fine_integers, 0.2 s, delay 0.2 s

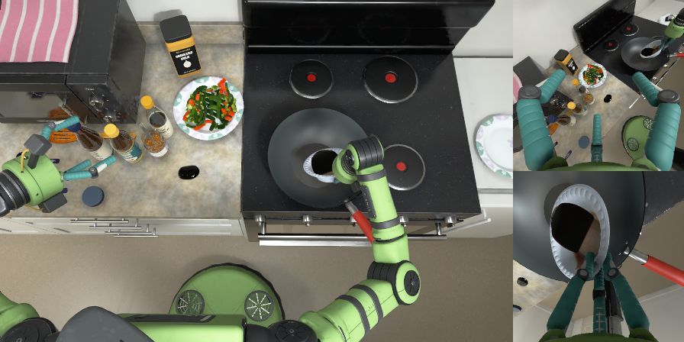R 475 -384 161, 7 2 -100, -15 -99 -3, 15. L 434 155 485, 68 -54 -50, -48 -84 26, 102. Camera 185 -160 1121, 30 1 -95, 1 -100 -1
47513,-38356,16078,-31066,2324,-1040,1512,43395,15503,48489,23316,-4427,12144,10200

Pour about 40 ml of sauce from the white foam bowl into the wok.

48190,-38089,17164,-31443,2348,117,887,43368,15506,48490,23309,-4431,12142,10199
